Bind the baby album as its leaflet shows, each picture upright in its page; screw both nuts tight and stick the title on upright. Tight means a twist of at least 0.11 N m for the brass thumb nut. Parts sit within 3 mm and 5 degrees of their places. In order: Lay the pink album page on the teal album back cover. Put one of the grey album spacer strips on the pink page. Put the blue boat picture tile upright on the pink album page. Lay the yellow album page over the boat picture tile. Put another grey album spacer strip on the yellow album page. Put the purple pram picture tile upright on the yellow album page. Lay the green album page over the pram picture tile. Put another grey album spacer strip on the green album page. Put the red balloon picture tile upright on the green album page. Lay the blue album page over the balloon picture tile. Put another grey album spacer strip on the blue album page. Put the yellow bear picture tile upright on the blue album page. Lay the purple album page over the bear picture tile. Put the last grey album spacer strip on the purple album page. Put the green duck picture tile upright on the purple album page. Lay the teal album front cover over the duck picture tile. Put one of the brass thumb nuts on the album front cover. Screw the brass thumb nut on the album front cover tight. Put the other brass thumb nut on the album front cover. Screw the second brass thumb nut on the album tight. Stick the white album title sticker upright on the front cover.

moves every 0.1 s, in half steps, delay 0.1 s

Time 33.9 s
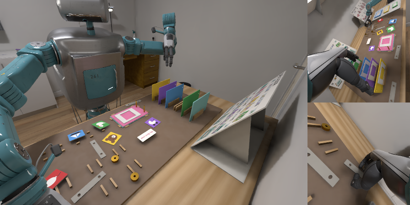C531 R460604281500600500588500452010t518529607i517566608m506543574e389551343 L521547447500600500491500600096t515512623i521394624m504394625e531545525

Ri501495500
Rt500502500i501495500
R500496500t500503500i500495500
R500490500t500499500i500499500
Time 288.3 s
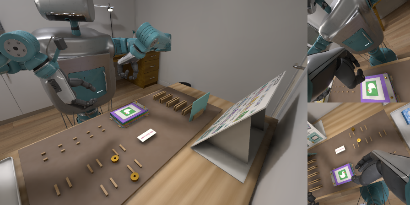C531 R451559363551549571512577438024t515528624i521567625m504566625e354537327 L474559407500600500595500469002t518465606i518441608m506456574e515526459

R603520511485492472500e568516500 L518470559500464500500
R602520509483494473500 L516474551501468502500
R604522508483494473500 L512482535501474502500
R605522510485492472500 L508490521503480501500e503490538
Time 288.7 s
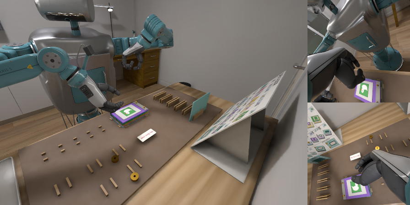C531 R473563366556546569531565431024t515528624i521567625m504566625e369541328 L477553419500600499600500494002t518465606i518441608m506456574e520524477

R603524511486492474500
R603522511483494473500 L499500503500496500500
R603522511483494473500
R603522511485492472500e569526530
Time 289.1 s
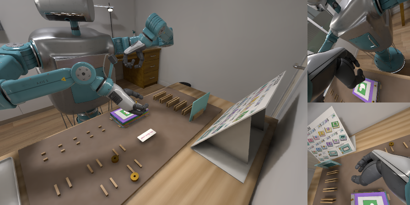C531 R496568369560543568547549427024t515528624i521567625m504566625e385547331 L478552421500600500600500502002t518465606i518441608m506456574e520523483

R603524511485492472500
R603524513483494473500
R604524515483494473500
R602524516484492470500
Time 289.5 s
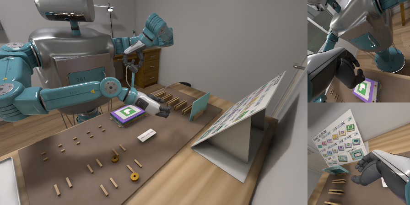C531 R518572372563538567560530426024t515528624i521567625m504566625e400553339 L478552421500600500600500501002t518465606i518441608m506456574e520523483

R598524517484492470500e574516565
R592526518482492471500e574504569
R570518518484494475500e560498562
R545512512488498481500
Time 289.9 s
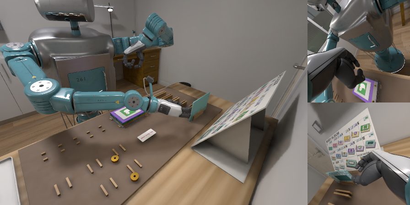C531 R538577377566533568570507429024t515528624i521567625m504566625e416556353 L478552421500600500600500501002t518465606i518441608m506456574e520523483

R522504505494500490500
hold
hold
hold
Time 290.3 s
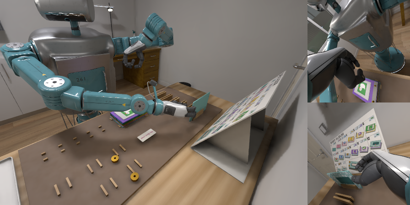C531 R542578378567531567571500429024t515528624i521567625m504566625e421555359 L478552421500600500600500501002t518465606i518441608m506456574e520523483

R517508513
R533516526501500502500
R537516533e551458567
R532510525e544470569
